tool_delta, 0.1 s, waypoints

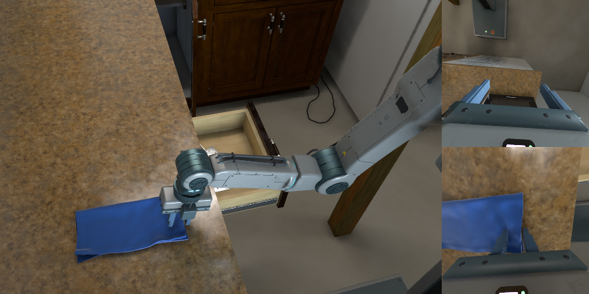R -45 953 525, -17 99 -4, 96 17 22, 31. L 303 620 -73, 0 100 0, 27 0 -96, 110. Camera 1143, 5 78 62, 100 -6 0

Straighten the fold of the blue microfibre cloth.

R500489504501500500480 L499499500500500500500
